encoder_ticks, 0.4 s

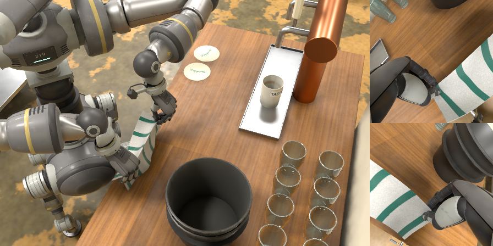R joints 118 11 -96 91 -99 67 -140, 602 115 982, -16 -16 -97, 71 67 -22, 0, tips 14 34 103, 18 46 106, 3 45 105, -11 40 103, -23 41 92. L joints -31 106 53 138 82 -86 106, 461 263 982, -26 -26 -93, -67 -64 37, 0, tips 15 -36 103, 18 -46 106, 3 -40 103, -10 -38 102, -23 -40 92. Torso joints 186. Camera 1209 34 1869, -60 25 -76, 41 91 -1
3387,2170,957,3083,924,2805,457,0,14,34,103,18,46,106,3,45,105,-11,40,103,-23,41,92,1693,3257,2653,3620,2978,1067,3252,0,15,-36,103,18,-46,106,3,-40,103,-10,-38,102,-23,-40,92,186

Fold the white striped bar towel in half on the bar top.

3429,2183,966,3134,1007,2877,472,0,20,73,76,15,20,91,4,31,98,-11,39,102,-23,40,92,1736,3216,2676,3636,3129,1036,3216,0,19,-73,77,15,-17,90,5,-30,97,-10,-38,102,-23,-40,92,186
